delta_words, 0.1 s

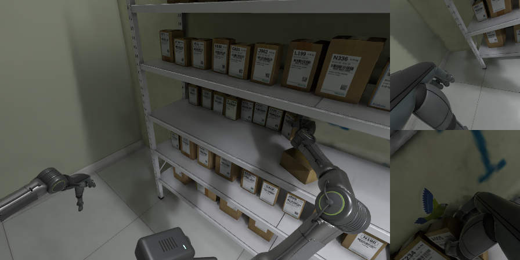R 518 530 936, -18 26 95, 98 0 19, 32, tips 18 29 148, 25 79 149, 5 79 149, -15 80 144, -33 89 130. L -532 760 659, 0 100 0, 4 0 -100, 114, tips 18 13 147, 25 -124 148, 5 -124 149, -15 -125 145, -33 -123 122. Camera 1515, -1 52 85, 100 2 0

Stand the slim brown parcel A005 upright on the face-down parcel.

R close 17t500504500i500495500m499498500r500496500l500496500 L right 0 tipaway 0
